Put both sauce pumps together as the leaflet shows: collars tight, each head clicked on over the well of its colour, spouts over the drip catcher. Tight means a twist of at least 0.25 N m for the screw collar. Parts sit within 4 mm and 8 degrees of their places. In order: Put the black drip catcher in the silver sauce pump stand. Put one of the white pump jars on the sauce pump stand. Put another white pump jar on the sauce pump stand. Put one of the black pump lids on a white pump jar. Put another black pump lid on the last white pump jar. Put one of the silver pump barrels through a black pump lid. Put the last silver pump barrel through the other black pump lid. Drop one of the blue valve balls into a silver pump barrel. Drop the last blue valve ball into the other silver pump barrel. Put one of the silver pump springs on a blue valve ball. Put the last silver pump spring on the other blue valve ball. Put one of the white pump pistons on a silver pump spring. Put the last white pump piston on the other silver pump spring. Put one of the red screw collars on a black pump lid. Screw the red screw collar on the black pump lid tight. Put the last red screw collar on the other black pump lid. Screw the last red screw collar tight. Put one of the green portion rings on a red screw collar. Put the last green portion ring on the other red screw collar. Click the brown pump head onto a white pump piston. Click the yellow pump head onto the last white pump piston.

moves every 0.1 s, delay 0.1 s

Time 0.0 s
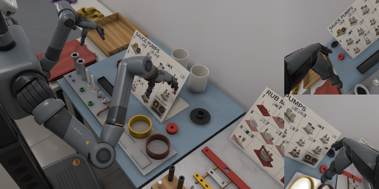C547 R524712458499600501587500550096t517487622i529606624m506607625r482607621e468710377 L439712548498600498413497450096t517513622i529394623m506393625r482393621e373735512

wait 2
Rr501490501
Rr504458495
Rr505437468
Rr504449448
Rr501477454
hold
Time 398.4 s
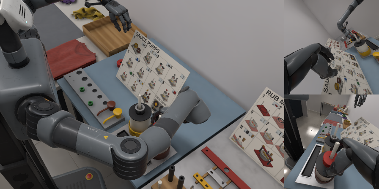C547 R524727418466592482454500589070t517503624i527590625m506590624r487540567e497657345 L481687537526594477428535560034t516479624i526428625m506428625r487460566e367661547

R499500501500486500500
R500500501500489500500
R500500501500492500500
R500500500499494500500
hold
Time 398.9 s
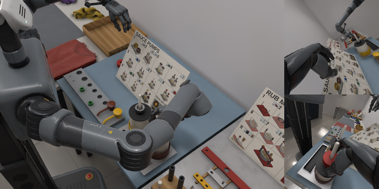C547 R524727418471592474433500575070t517503624i527590625m506590624r487540567e500659352 L481687537526594477428535560034t516479624i526428625m506428625r487460566e367661547

hold
hold
Rt500505500i500495500m500495500
hold
Ri500495500m500495500
Rt500504500i500495500m500495500
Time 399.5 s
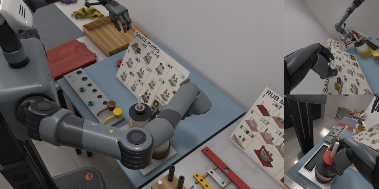C547 R524727418471592473432500573062t517507624i527585625m506586624r487540567e501659352 L481687537526594477428535560034t516479624i526428625m506428625r487460566e367661547

Rt500504500i500495500m500495500
Rt500504500i500495500m500495500
Rt500504500i500495500m500495500
Rt500504500i500501500m500501500
Rt500499500i500501500
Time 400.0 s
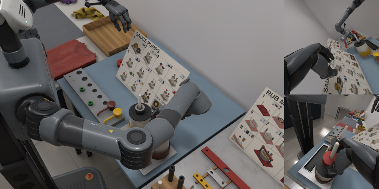C547 R524727418471592473432500573051t517512624i527580625m506580625r487540567e501659352 L481687537526594477428535560034t516479624i526428625m506428625r487460566e367661547

Rt500505500i500497500m500497500r500500499
Rt500511499i499493500m500493499r500500497
Rt501516498i499491499m500491498
Rr500500497
Rt501516498i499490499m500491499r500500497
Rr500500497
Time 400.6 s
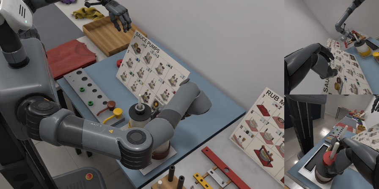C547 R524727418471592473432500573048t517514624i526579625m506579624r487540563e501659352 L481687537526594477428535560034t516479624i526428625m506428625r487460566e367661547

Rr500500497
Rm500491498r500500497
R500500500500501500500
R500500500500504500500i499491499r500501497
R500501499500507500500e498496494
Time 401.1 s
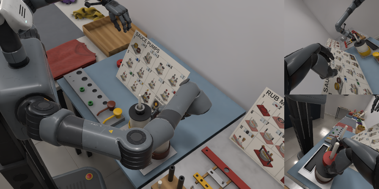C547 R524727418471592474433500574048t517514624i526578625m506579625r487540559e501659352 L481687537526594477428535560034t516479624i526428625m506428625r487460566e367661547

R500501498500509500500
R500501498500510500500r500501499
R501502499500511500500
R501502499500512500500
R500502499500512500500
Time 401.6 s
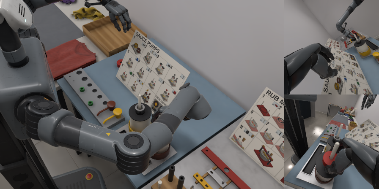C547 R524728418467592479447500585048t517514624i526578625m506579625r487542557e499658348 L481687537526594477428535560034t516479624i526428625m506428625r487460566e367660547

R500502499500511500500
R501501498500511500500
R500501498500511500500
R500501499501512500500
R500501499501512500500
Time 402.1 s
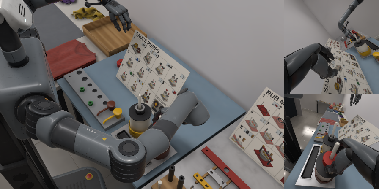C547 R524728418463592488469500595048t517514624i526578625m506579625r487542557e495656340 L481687537526594477428535560034t516479624i526428625m506428625r487460566e367660547

R500501499500511500500e494493491
R500501499500511500500
R500501499500511500500
R500501499500512500500
R500501499500512500500
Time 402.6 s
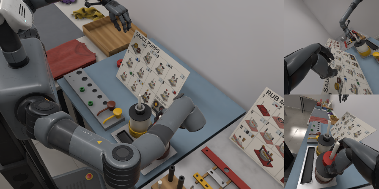C547 R523728417462592495487500599048t517514624i526578625m506579625r487542557e492654336 L481687537526594477428535560034t516479624i526428625m506428625r487460566e367660547

R500501499500511500500
R500501499500511500500
R500501499500511500500
R500501499500511500500
R500501499500512500500
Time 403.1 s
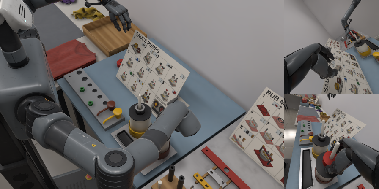C547 R523728417461592503508500600048t517514624i526578625m506579625r487542557e489651331 L481687537526594477428535560034t516479624i526428625m506428625r487460566e367660547

R500501499500512500500
R500501499500510500500
R500501500500508500500
R500501500500505500500
hold
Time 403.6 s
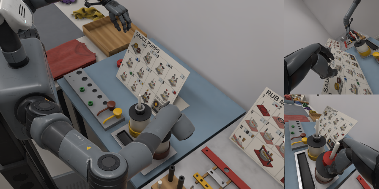C547 R523728417462592510526500596048t517514624i526578625m506579625r487542557e484649327 L481687537526594477428535560034t516479624i526428625m506428625r487460566e367660547

hold
R500501500500502500500
R499501500500505500500
R499501500500508500500
R500501500500510500500t503516498r500501500
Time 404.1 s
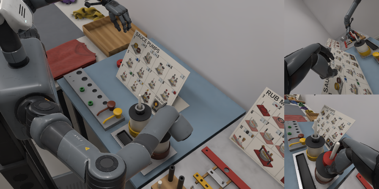C547 R523728417463592513533500594048t517514624i526578625m506579625r487542557e483648325 L481687537526594477428535560034t516479624i526428625m506428625r487460566e367660547

R499501499500512500500e493492495
R499501499500512500500
R499501499500512500500 L500500500
R500501499500512500500
R500501499500512500500
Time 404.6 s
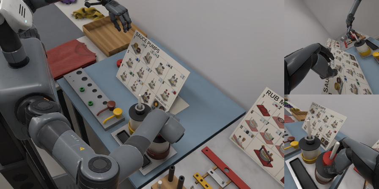C547 R523728417466592520551500586048t518514624i526578625m506578624r486543557e480645323 L481687537526594477428535560034t516479624i526428625m506428625r487460566e367660547

R499501499500512500500
R499501499499511500500
R500501499499511500500
R500501499500512500500t500517498
R500501499500512500500
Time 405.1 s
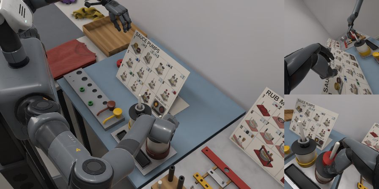C547 R523728417471592526568500573048t518514624i526578625m506578624r486543557e476644320 L481687537526594477428535560034t516479624i526428625m506428625r487460566e366660547

R499501499500512500500
R499501499500512500500
R500501500500509500500
R500501500500507500500
hold
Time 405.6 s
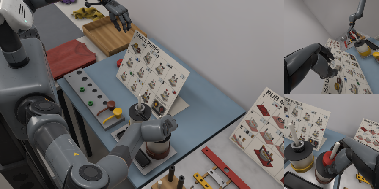C547 R522728417477592532582500558048t517514624i526578625m506579624r486543557e473646318 L481687537526594477428535560034t516479624i526428625m506428625r487460566e367660547

R500501500
hold
hold
R500501500500503500500
R500501499500506500500
R500501499500508500500
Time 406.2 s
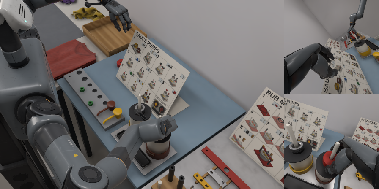C547 R522728417479592533584500554048t517514624i526578625m506579624r486543557e472646317 L481687537526594477428535560034t516479624i526428625m506428625r487460566e367660547

R500501499500510500500
R500501499500512500500
R500501500499512499500
R500501500499512499500
R500501499500512500500t502516498
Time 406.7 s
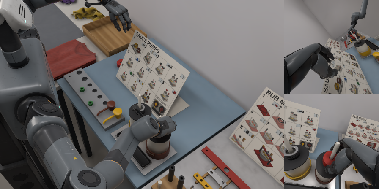C547 R522728417486592536593500536048t517514624i526578625m506579624r486543557e472649316 L481687537526594477428535560034t516479624i526428625m506428625r487460566e367660547

R500501500500512500500
R500501500500512500500
R499501500500512500500
R500501500500512500500
R500501500500512500500e506502504
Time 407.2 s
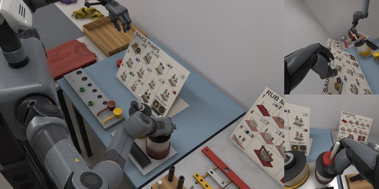C547 R522728418494592538599500517048t517514624i526578625m506578624r486543557e472650316 L481687537526594477428535560034t516479624i526428625m506428625r487460566e367660547

R500501500500512500500
R499501500500512500500
R499501500500511500500
R500501500499509500500
R500501500499507500500
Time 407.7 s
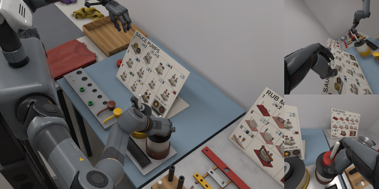C547 R522728418502592539600500494048t517514624i526578625m506578624r486543557e476653318 L481687537526594477428535560034t516479624i526428625m506428625r487460566e366660547

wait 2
Rt501513498i500494499m500494499
Rt500504500i500498500m500498500
Rt500499500i500501500m500501500
Rt500499500i500501500m500501500
Rt500499500i500502500m500502500
Rt500498500i500503500m500503500
R500500500t500495500i501506500m500506500r500499502
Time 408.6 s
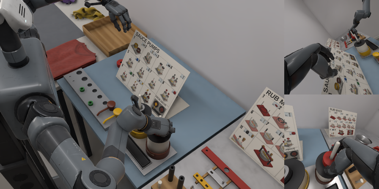C547 R522728418504592538600500491052t517511624i527580625m506580625r486543557e476653319 L481687537526594477428535560034t516479624i526428625m506428625r487460566e366660547

Rt500491500i501510500m500509500r500499505
Rt500493500i501508500r500499505
Rt500496500r500499505
Rr500499505
Rr500499504
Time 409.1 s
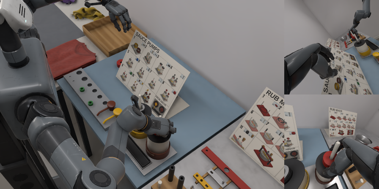C547 R522728418504592538600500491070t517503624i528590625m506590625r487541563e476653319 L481687537526594477428535560034t516479624i526428625m506428625r487460566e366660547

Rt500501500r500499503
hold
hold
R500500500500497500500
R501500500500492500500
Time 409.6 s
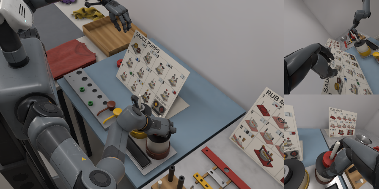C547 R522728418503592538600500493070t517503624i528590625m506590625r487540566e476653318 L481687537526594477428535560034t516479624i526428625m506428625r487460566e366660547

R501500499500488500500
R501500499500485500500
R501500499500483500500
R501500500500482500500
R501500500500482501500
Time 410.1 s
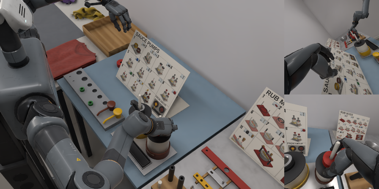C547 R522728417492592537598500521070t517503624i528590625m506590625r487540566e472650316 L481687537526594477428535560034t516479624i526428625m506428625r487460566e366660547

R501500500500483501500
R501499500501483500500
R501499500501482500500
R501499501500482500500
R502499501500483500500
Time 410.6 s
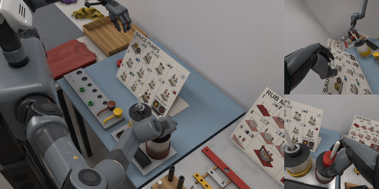C547 R522728417481592534587500549070t517503624i528590625m506590625r487540566e472647316 L481687537526594477428535560034t516479624i526428625m506428625r487460566e366660547

R501500501500483500500
R501500500500482500500
R501500500499482500500
R501499501499482500500e511493511
R500499502500482500500
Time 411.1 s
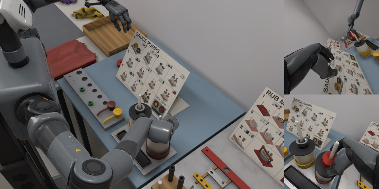C547 R523728417470592525565500576070t517504624i528590625m506590625r487540566e477643321 L481687537526594477428535560034t516479624i526428625m506428625r487460566e366660547

R500499501500482500500
R499500500500482500500
R499500500500482500500
R500499501500482500500
R501499502500482500500
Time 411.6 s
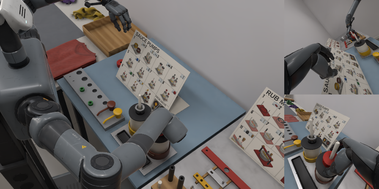C547 R523728417465592516540500592070t517504624i528590625m506590625r487540566e481645325 L481687537526594477428535560034t516479624i526428625m506428625r487460566e367661547

R501500501500483500500
R500500501500483500500e513505513
R500500501500482501500
R500499501500482500500
R500500501499483500500
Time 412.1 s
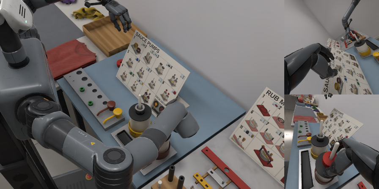C547 R523727417461592502504499600070t517504624i528590625m506590625r487540566e489649332 L481687537526594477428535560034t516479624i526428625m506428625r487460566e367661547

R500500501499483500500
R500500501500483500500
R500500501500483500500
R500500502500482500500
R500500502500482500500e511505518
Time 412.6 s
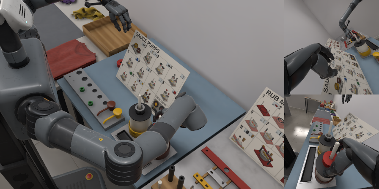C547 R524727418463592490472499596070t517504624i528590625m506590625r487540566e495654340 L481687537526594477428535560034t516479624i526428625m506428625r487460566e367661547

R499500501499483500500
R500500501499483500500
R500500501500483500500
R499499501500483500500
R499499501500485500500
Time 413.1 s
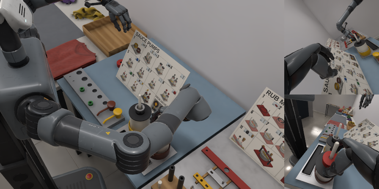C547 R524728418467592479446500584070t517504624i528590625m506590625r487540566e499656347 L481687537526594477428535560034t516479624i526428625m506428625r487460566e366660547

R500500501500488500500e505499514
R499500500500492500500
R499499500499495500500
hold
hold
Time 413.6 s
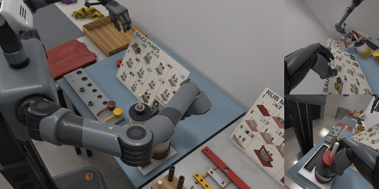C547 R524727418471592473432500573070t517504624i528590625m506590625r487540566e501656353 L481687537526594477428535560034t516479624i526428625m506428625r487460566e367661547

hold
Rt500504500i500496500m500495500
hold
Rt500504500i500496500m500495500
Rt500504500i500496500m500495500
Rt500504500i500496500m500495500
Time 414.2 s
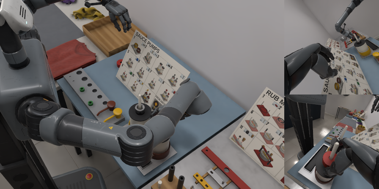C547 R524727418471592473432500574062t517507624i527586625m506585625r487540566e501656353 L481687537526594477428535560034t516479624i526428625m506428625r487460566e367661547

Rt500504500i500496500m500495500
Rt500504500i500495500m500495500
Rt500504500i500495500m500495500
Rt500504500i500495500m500500499
Rt500501500i500499500m500499500
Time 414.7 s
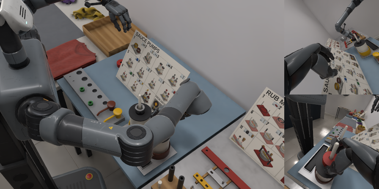C547 R524727418471592473432500574051t517512624i526579625m506579625r487540566e501656353 L481687537526594477428535560034t516479624i526428625m506428625r487460566e367661547

Rt500507499i500498499m500496499r500500499
Rt500513499i500495499m500493499r500500497
Rt501516498i499492499m500492498
R500500500m500492498r500500497
Rt501516498i499491499m500490498r500500497
Rr500500497
Rr500500497
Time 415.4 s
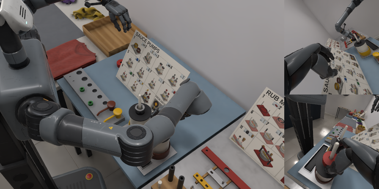C547 R524727418471592473432500574048t517514624i526579624m506578624r487540562e501656353 L481687537526594477428535560034t516479624i526428625m506428625r487460566e367661547

Rr500500497
hold
R500500500500501500500r500501498
R501501500500503500500
R501501499500507500500
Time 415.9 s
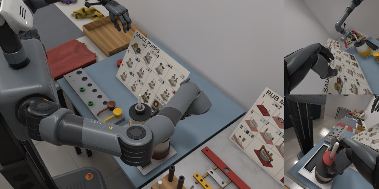C547 R524727418471592474433500574048t517514624i526578624m506578624r487541558e501656353 L481687537526594477428535560034t516479624i526428625m506428625r487460566e367661547

R500501499500510500500r500501499
R500501499500511500500
R500502499501511500500
R500502499501512500500
R500502498500512500500
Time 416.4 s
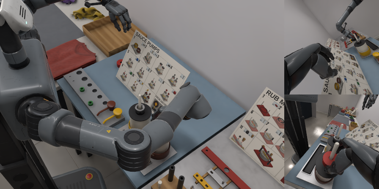C547 R524728418467592480448500585048t517513624i526578624m506577624r487542557e498655347 L481687537526594477428535560034t516479624i526428625m506428625r487460566e367661547

R500502498500512500500
R500502499500512500500
R500502499500512500500
R500502498500512500500
R500502498500512501500e494494490
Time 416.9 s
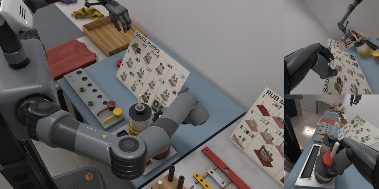C547 R524728418463592488468500595048t517513624i526578624m506577624r487542557e495654341 L481687537526594477428535560034t516479624i526428625m506428625r487460566e367661547

R500502498500512501500
R500502499500511500500
R500502498500511500500
R500502498500512500500
R499502499500512500500
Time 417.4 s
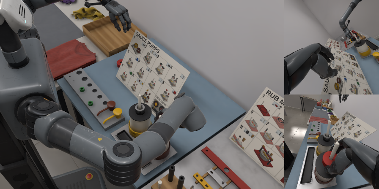C547 R524728418461592495487500599048t517513624i526578624m506577624r487542557e493652337 L481687537526594477428535560034t516479624i526428625m506428625r487460566e367661547

R499502499500512500500
R499502499500512500500t503517497r500501499
R499502499500510500500
R499502499500508500500
R499502499500505500500
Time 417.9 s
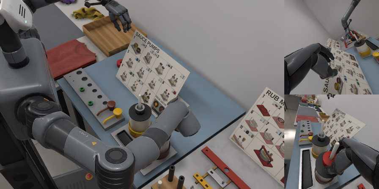C547 R523728417461592504509500600048t517513623i526578624m506577624r486543556e488649331 L481687537526594477428535560034t516479624i526428625m506428625r487460566e367661547

hold
hold
R499502500500502500500
R499502500500505500500
R499501499500508500500
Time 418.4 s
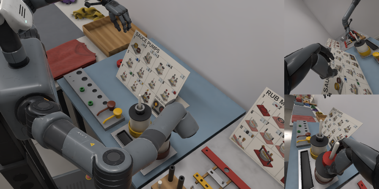C547 R523728417462592506515500599048t518513623i526578624m506577624r486543556e487649329 L481687537526594477428535560034t516479624i526428625m506428625r487460566e367661547

R499501499500510500500t501517498m500492498
R499501499500511500500
R499501500500512500500
R500501499499512500500e494492495
R500501499500511500500
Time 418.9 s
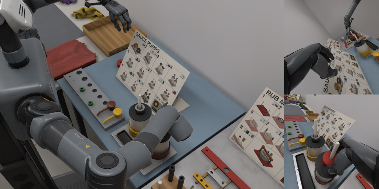C547 R523728417464592513534500594048t517513623i526578624m506577624r486543556e483646326 L481687537526594477428535560034t516479624i526428625m506428625r487460566e367660547

R499501499500511500500
R499501499500512500500
R500501499500512500500
R500501499500511500500
R499501499500511500500
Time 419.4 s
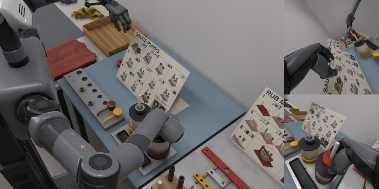C547 R523728417467592520551500586048t517513623i526578624m506577624r486543556e480644323 L481687537526594477428535560034t516479624i526428625m506428625r487460566e366660547

R499501499500512500500
R500501499500512500500
R500501499500512500500
R499501499500512500500
R499501499500511500500
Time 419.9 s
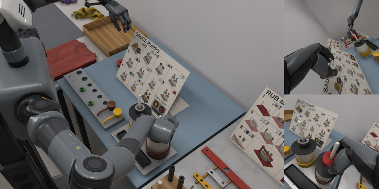C547 R523728417472592527570500572048t517513623i526578624m506577624r486543556e476642320 L481687537526594477428535560034t516479624i526428625m506428625r487460566e366660547

R499501499500509500500
R500501500500507500500
hold
hold
hold
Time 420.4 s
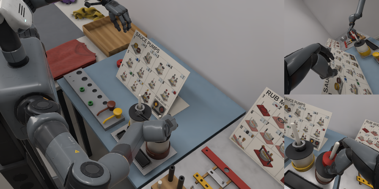C547 R522728417476592530578500563048t517513623i526578624m506577624r486543556e474644319 L481687537526594477428535560034t516479624i526428625m506428625r487460566e366660547

R500501499500503500500
R500501499500506500500
R500501499500508500500
R500501499500510500500
R500501499500512500500
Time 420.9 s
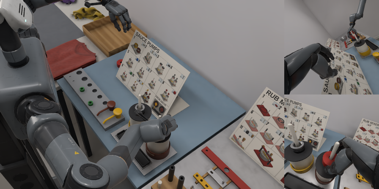C547 R522728417478592533583500556048t517513623i526578624m506577624r486543556e473645317 L481687537526594477428535560034t516479624i526428625m506428625r487460566e366660547

R500501499500512500500
R500502499500512500500
R500502500499512500500
R500501500499512500500
R500501499500512500500e501501501
